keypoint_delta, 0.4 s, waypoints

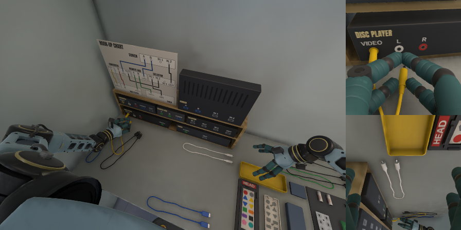R 375 598 254, -47 87 18, -36 0 -93, 112, tips 19 -66 131, 19 66 131, -19 66 131, -19 -66 131. L -273 671 529, 46 31 83, 87 0 -49, 0, tips 19 4 132, 19 -7 133, -19 -13 131, -19 10 131. Base. Head 26 49. Camera 1520, 0 75 66, 100 0 0

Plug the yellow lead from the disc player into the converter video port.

R500500500i500500500r500500500 L477496464476501514474501510t500492496i500512494m500509497r500491496 B500500500 E500500
